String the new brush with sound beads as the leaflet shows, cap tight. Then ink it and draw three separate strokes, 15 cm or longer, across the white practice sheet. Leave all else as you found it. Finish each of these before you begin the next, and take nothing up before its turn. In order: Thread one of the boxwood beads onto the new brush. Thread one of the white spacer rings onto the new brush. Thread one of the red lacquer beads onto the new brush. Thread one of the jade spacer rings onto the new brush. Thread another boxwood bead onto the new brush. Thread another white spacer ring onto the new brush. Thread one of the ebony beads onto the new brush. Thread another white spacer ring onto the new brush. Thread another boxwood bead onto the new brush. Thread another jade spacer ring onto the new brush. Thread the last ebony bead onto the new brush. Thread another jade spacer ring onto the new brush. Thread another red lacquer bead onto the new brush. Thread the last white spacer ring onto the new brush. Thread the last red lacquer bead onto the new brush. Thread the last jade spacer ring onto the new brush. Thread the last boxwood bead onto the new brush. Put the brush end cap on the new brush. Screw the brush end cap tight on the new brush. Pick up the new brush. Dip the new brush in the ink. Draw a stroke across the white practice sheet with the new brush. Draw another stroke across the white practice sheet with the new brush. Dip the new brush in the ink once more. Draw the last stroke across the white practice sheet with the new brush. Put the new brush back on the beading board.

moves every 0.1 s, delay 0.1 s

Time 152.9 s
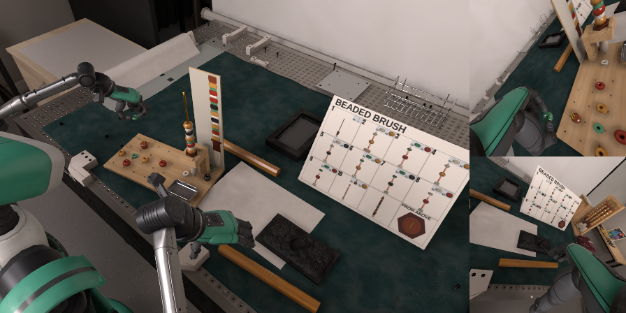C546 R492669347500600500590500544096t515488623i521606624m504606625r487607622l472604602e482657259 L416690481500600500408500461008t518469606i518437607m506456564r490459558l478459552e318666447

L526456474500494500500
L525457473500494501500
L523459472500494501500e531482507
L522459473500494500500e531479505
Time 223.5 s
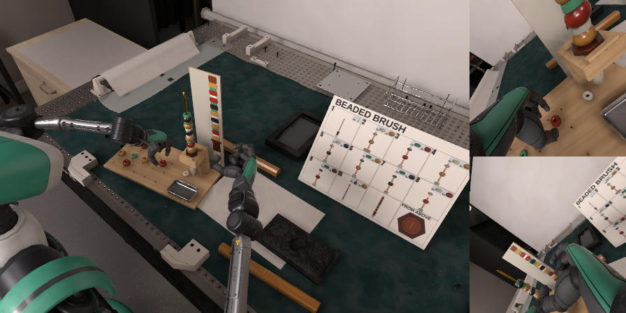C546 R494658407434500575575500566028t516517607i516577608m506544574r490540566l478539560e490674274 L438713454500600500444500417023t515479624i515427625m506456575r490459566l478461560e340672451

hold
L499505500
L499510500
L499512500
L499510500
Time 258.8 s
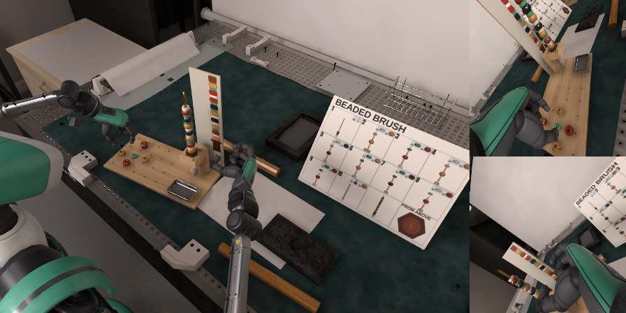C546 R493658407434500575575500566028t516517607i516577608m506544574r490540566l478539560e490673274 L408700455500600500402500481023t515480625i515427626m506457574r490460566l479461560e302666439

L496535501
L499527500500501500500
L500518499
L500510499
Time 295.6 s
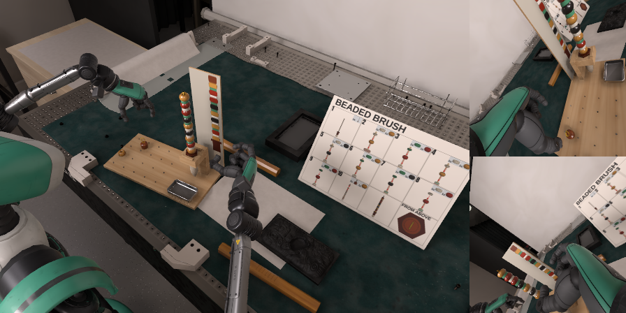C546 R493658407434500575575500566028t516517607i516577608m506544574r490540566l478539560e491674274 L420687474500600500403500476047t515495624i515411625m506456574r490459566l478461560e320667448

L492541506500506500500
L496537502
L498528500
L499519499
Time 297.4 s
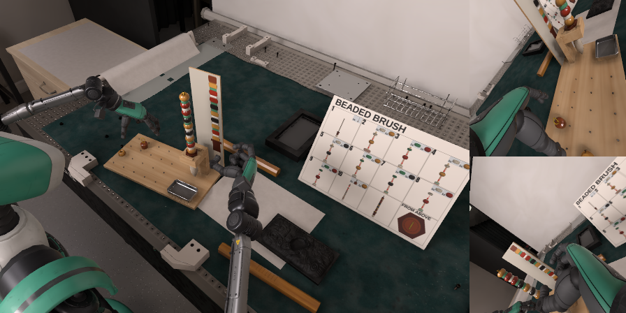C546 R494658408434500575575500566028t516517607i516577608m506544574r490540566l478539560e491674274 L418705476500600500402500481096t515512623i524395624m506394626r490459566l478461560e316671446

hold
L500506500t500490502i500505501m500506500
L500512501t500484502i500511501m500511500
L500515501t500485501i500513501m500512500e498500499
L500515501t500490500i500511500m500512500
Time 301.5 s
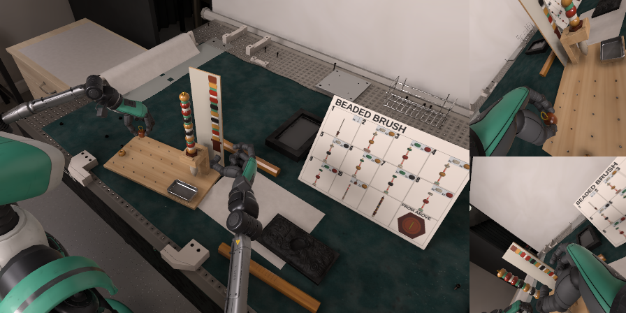C546 R494658408434500575575500566028t516517607i516577608m506544574r490540566l478539560e490674274 L420699475500600500404500472018t515471624i524438626m506437625r490459556l478459551e318669447

L518454481500484500500t503481494i498512496m500507497
L518456479500484500500t503479494
L517457479500484501500
L517456481500484500500i497512496
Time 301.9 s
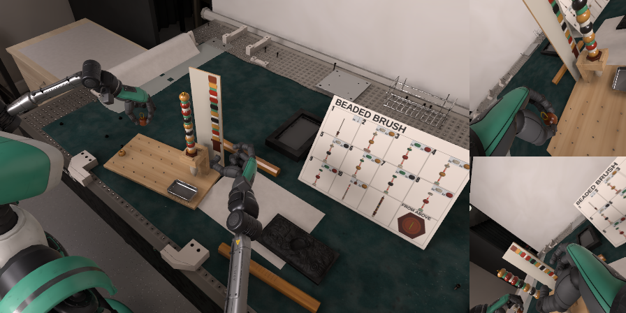C546 R494658407434500575575500566028t516517607i516577608m506544574r490540566l478539560e490673274 L427680467500600500413500451018t515471624i525439626m506437625r490457556l478458551e329664450

L518456481500483500500i497513495
L519456481500483500500e538474503
L521456480500484501500
L520456480500484501500
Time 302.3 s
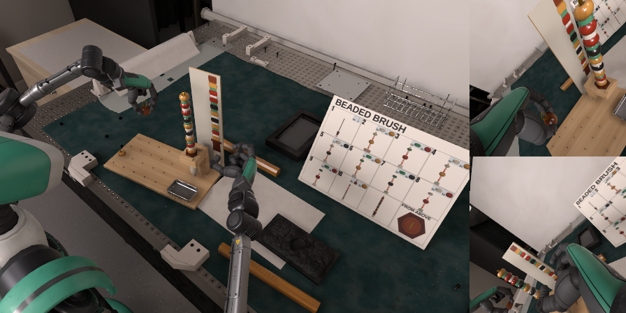C546 R494658408434500575575500566028t516517607i516577608m506544574r490540566l478539560e491674274 L434662459500600500427500431018t515471625i524439626m506437625r490457556l478458551e344654451

L520454479500484500500e538463490
L519456480500484500500e530453485
L519457482501484500500e525448479
L520459482501484500500e524447473
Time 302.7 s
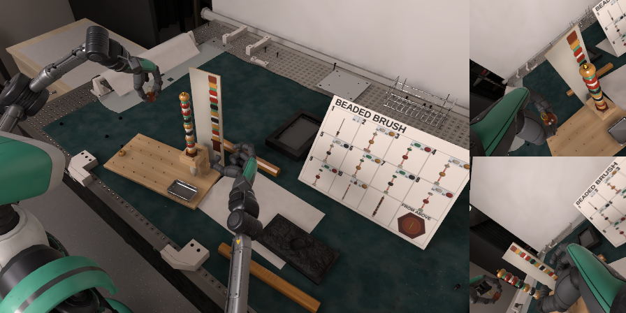C546 R494658408434500575575500566028t516517607i516577608m506544574r490540566l478539560e490673274 L442643451500600499445499416018t515471625i524439626m506437625r490457556l478458551e358635445

L522462482500485500500e525450467
L529470483500486500500e529457463
L534483484500488500500e533470464
L535495488501493499500e532485471
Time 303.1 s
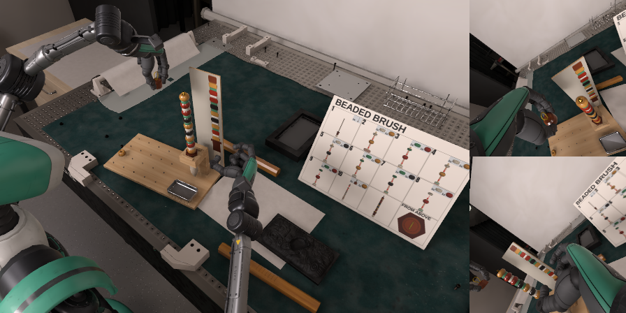C546 R494658408434500575575500566028t516517607i516577608m506544574r490540566l478539560e490673274 L453630444499600499464499407018t515471625i524439626m506437625r490457556l478458551e370618430

L531502492e527496480
L524506495
L518503496
L511502497
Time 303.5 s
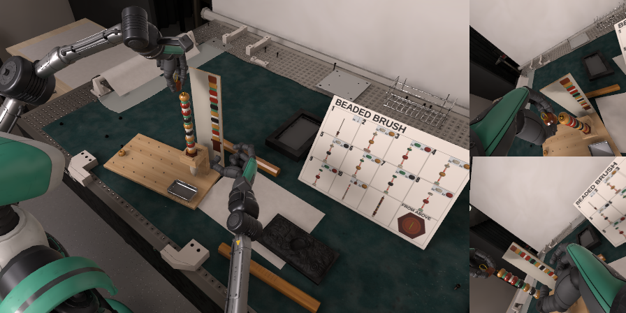C546 R494658408434500575575500566028t516517607i516577608m506544574r490540566l478539560e490673274 L465630440500600500468500405018t515471625i524439626m506437625r490457556l478458551e380617423

L505501498
L501500499
hold
hold
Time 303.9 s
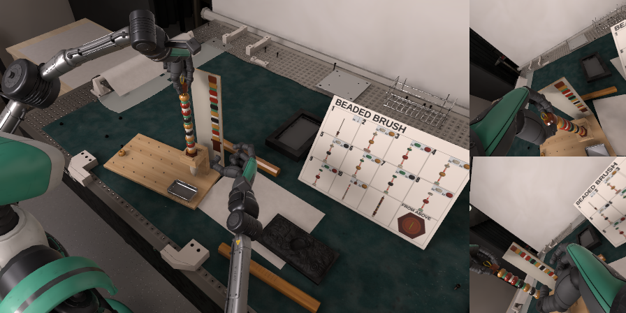C546 R494658407434500575575500566028t516517607i516577608m506544574r490540566l478539560e490673274 L467631440500600500468500405018t515471625i524439626m506437625r490457556l478458551e381618423

L499500499499500498500
L499500498499500497500
L499501499
L499501500
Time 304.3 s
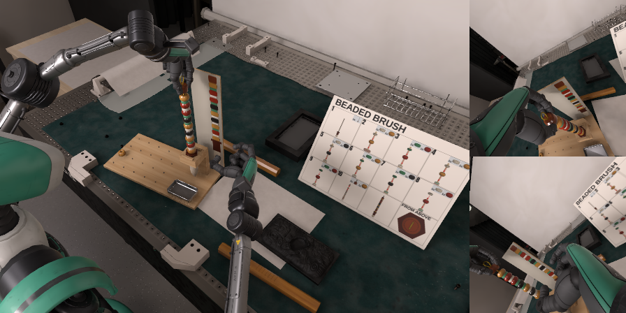C546 R494658408434500575575500566028t516517607i516577608m506544574r490540566l478539560e491673274 L467631439503600499468500405018t515471625i524439626m506437625r490457556l478458551e380618424

L500501500
L501501500
L501502500
L500502500
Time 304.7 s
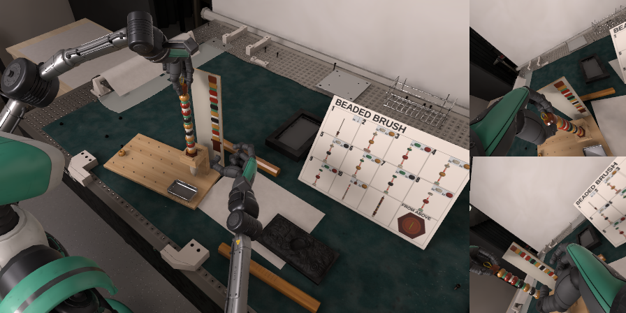C546 R494658407434500575575500566028t516517607i516577608m506544574r490540566l478539560e490673274 L467632439503600499468500405018t515471625i524439626m506437625r490457556l478458551e380618424

hold
hold
hold
L499501500
hold
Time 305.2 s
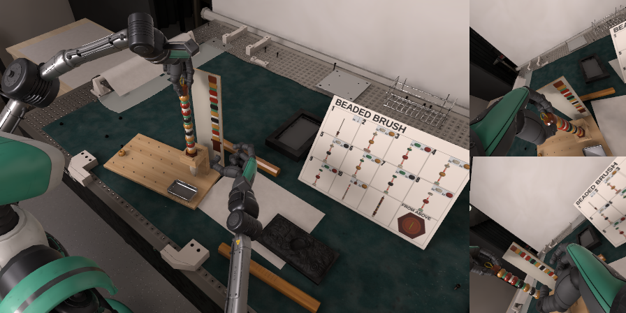C546 R494658407434500575575500566028t516517607i516577608m506544574r490540566l478539560e490673274 L467632439503600499468500405018t515471625i524439626m506437625r490457556l478458551e380619425

L499502500
L500503500
hold
Lt504480493i497514495m500506498
hold
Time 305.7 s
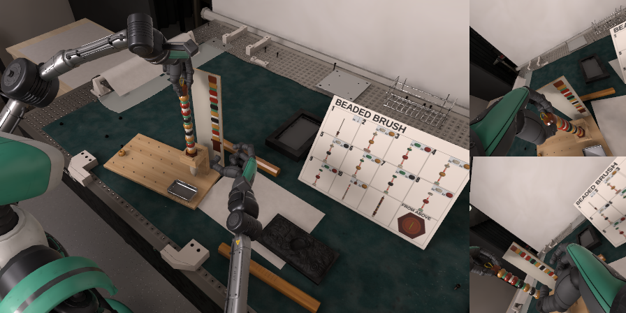C546 R494658407434500575575500566028t516517607i516577608m506544574r490540566l478539560e490673274 L467632439503600499468500405018t515471625i524439625m506437625r490457556l478458551e379619425

hold
L500502500500503500500
L499502499500508500500
L499502500500513500500
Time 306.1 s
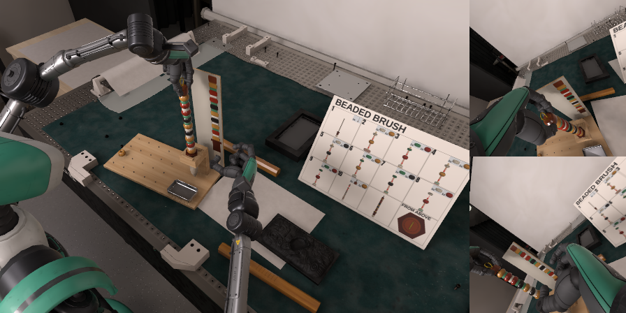C546 R494658407434500575575500566028t516517607i516577608m506544574r490540566l478539560e490673274 L467632439503600499463501407018t516471624i523439625m506438625r490457556l478458551e378619426

L500503500499516501500
L500503500499518501500
L500503499500519500500
L500503499500519500500e489505511
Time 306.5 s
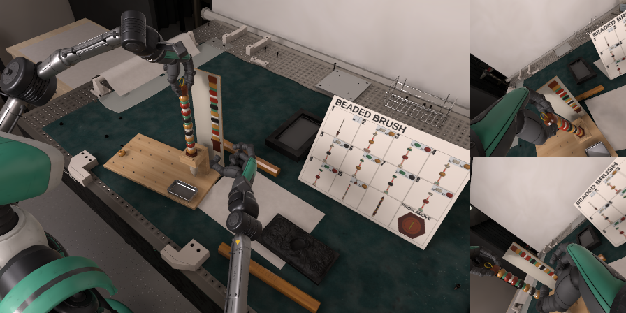C546 R494658407434500575575500566028t516517607i516577608m506544574r490540566l478539560e490673274 L467632439503600498442500419018t517471624i523439625m506438624r490457556l478458551e375621431

L500503500500518500500t501480494m500504499
L500503500500519501500
L500503500500519501500
L501503500499519500500
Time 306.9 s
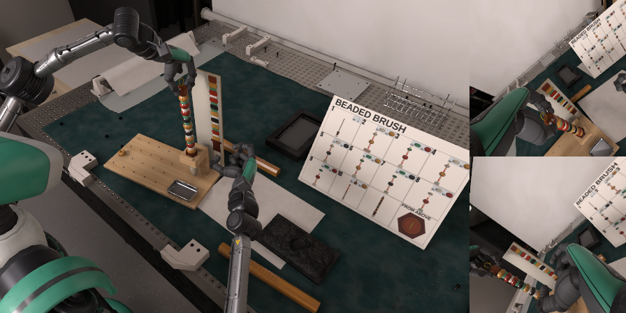C546 R493658407434500575575500566028t516517607i516577608m506544574r490540566l478539560e490673274 L467632439502600498425501434018t516471624i523439625m506438625r490457556l478458551e372624434

L500502501499518500500
L500502501500518500500
L500502500500519500500
L500502499500519500500
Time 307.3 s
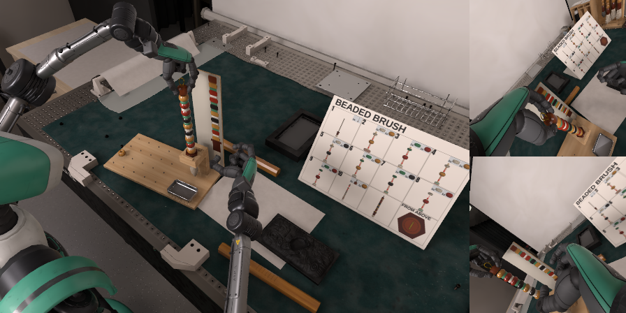C546 R494658407434500575575500566028t516517607i516577608m506544574r490540566l478539560e490673274 L467632439502600498411501455018t516471624i523439625m506437625r490457556l478458551e371627437

L500502500500519501500
L500503500500519501500e501505502
L501503500500519500500
L500503500500518500500
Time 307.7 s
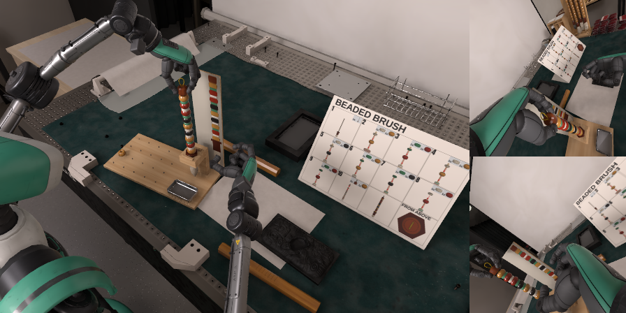C546 R494658407434500575575500566028t516517607i516577608m506544574r490540566l478539560e490673274 L467632439501600497402500480018t516471624i523439625m506437625r490457556l478458551e371629437

L500503500499518500500
L500503500499519501500
L500502500500519501500
L500502499500519500500
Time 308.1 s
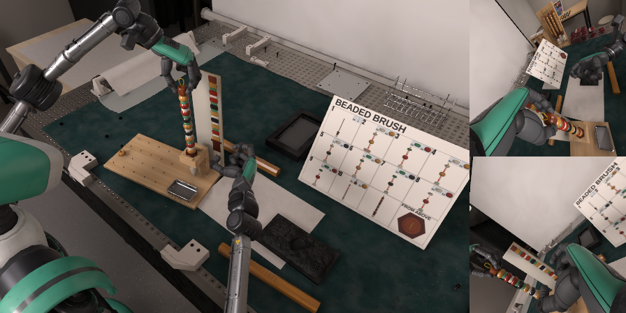C546 R493658407434500575575500566028t516517607i516577608m506544574r490540566l478539560e490673274 L467632439500600496400500506018t516471624i523439625m506437625r490457556l478458551e375631437

L500502500500518500500
L500502501500519500500
L500502500500519501500
L500502500500519501500t501480494
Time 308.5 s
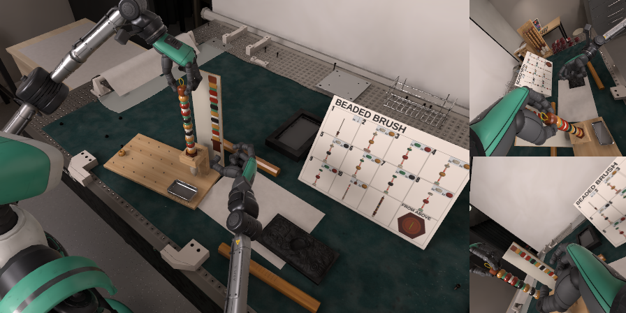C546 R493658407434500575575500566028t516517607i516577608m506544574r490540566l478539560e490673274 L467632439500600497405501532018t516471624i523439625m506437625r490457556l478458551e380632434

L500502500500518500500
L500502500500515500500
L500502500501511501500
L500502500501506501500
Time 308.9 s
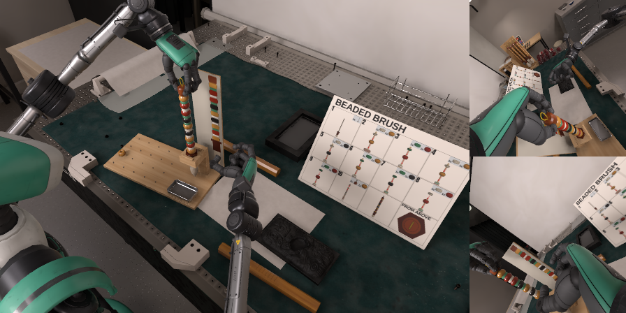C546 R494658407434500575575500566028t516517607i516577608m506544574r490540566l478539560e490673274 L467632439499600497415501553018t515471624i523439625m506437625r490457556l478458551e386630428

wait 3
Lt501490498i499507498m500503500
Lt501500500i500501500m500501500
Lt500501500i500499500m500499500
Lt500501500i500498500m500498500
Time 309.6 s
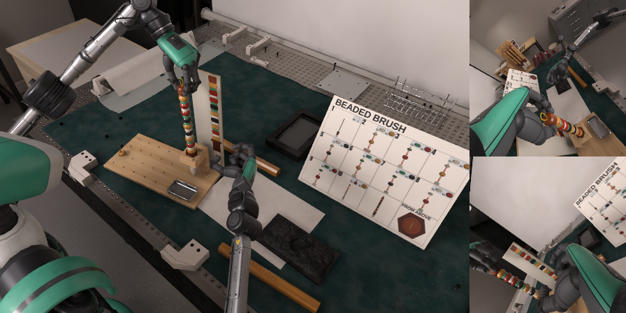C546 R494658407434500575575500566028t516517607i516577608m506544574r490540566l478539560e490673274 L467632439498600497417500555020t515473625i523438626m506437625r490457556l478458551e386629428

Lt500501500i500498500m500497500
Lt500502500i500497500m500497500
Lt500507500i500490500m500492500r500501504l500501503
Lt500512500i500486500m500487500
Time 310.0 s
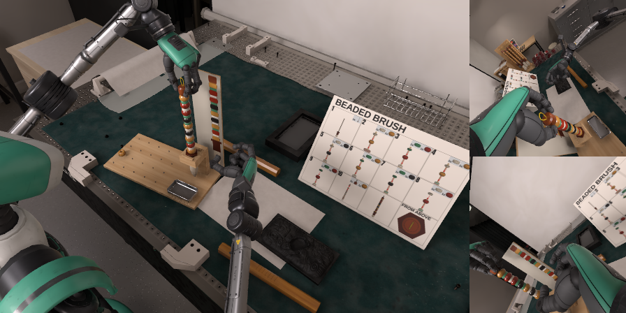C546 R494658408434500575575500566028t516517607i516577608m506544574r490540566l478539560e490673274 L467633439498600498417500555026t515475625i523435626m506433625r490457556l478458551e386630428

Li500488500r500502507l501502506
Ll500501503
Lr500499503
Lr500500502l500500502
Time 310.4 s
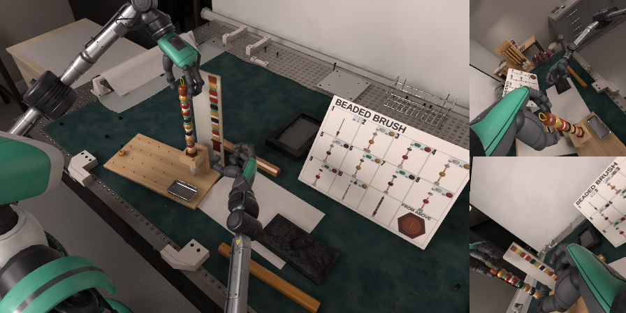C546 R494658408434500575575500566028t516517607i516577608m506544574r490540566l478539560e490673274 L467633439498600498417500555050t515486625i523421626m506421625r490459563l478460556e386630428

Lr500500502
Lr500501502
L500499500501498499500l501500501
L500498499502495498500l501500501
L499499499502490498500
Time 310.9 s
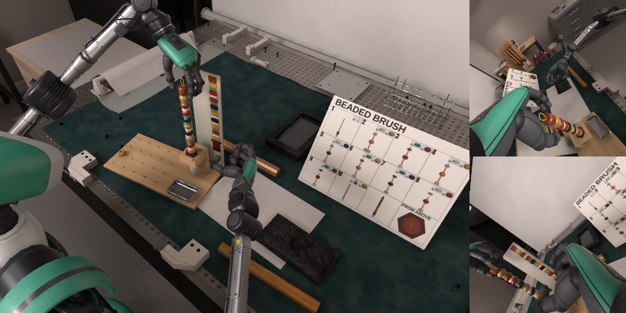C546 R494658407434500575575500566028t516517607i516577608m506544574r490540566l478539560e490673274 L467633439499600498416500554050t515486625i523421626m506421625r490460566l479460558e384630430

L499499500501485499500l500501501e483502514
L500500500500483500500e483500511
L501500499500482500500
L501499499500482500500
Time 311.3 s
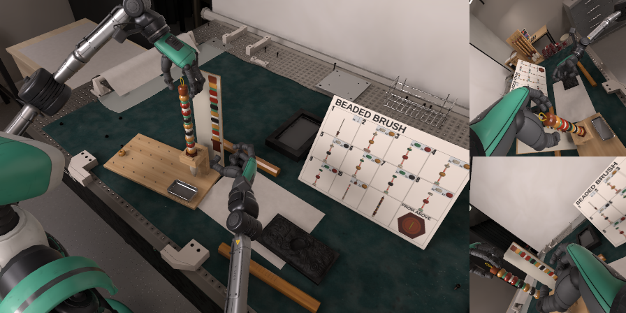C546 R494658408434500575575500566028t516517607i516577608m506544574r490540566l478539560e490673274 L467632439500600500405500532050t515486625i523421626m506421625r490460566l479461559e378631435

L500500500500481500500
L500499500500482500500
L500499501500482500500
L500499500500482499500
